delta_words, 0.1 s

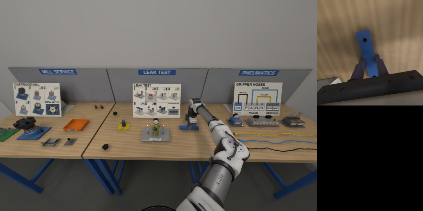R 240 606 588, -1 100 1, -1 1 -100, 30. Base. Head 0 34. Camera 620, 0 57 82, 100 0 0

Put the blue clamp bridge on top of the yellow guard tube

R left 10 up 17 near 3 tipaway 0 close 30 B500500500
